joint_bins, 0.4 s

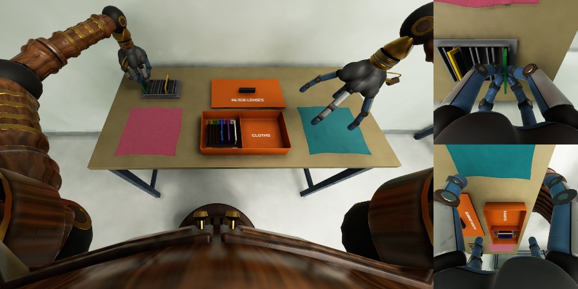R joints 84 82 -76 121 100 -98 -98, 520 -417 1061, 0 22 -97, -71 68 16, 195, tips 0 -110 179, 109 0 179, 0 109 179, -109 0 179. L joints 44 86 -93 67 87 -86 -21, 831 395 927, 0 0 -100, -71 70 0, 8, tips 0 13 179, 15 -1 178, 1 -15 178, -13 1 177. Torso joints 303. Base. Head 0 61. Camera 103 -1 1529, 48 0 -88, 0 -100 0

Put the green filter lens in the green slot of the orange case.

128 128 128 128 128 128 128 255 128 128 128 128 128 128 128 128 128 128 128 128 129 136 133 130 134 120 129 0 128 128 128 127 129 127 128 128 128 127 127 128 127 128 128 128 128 128
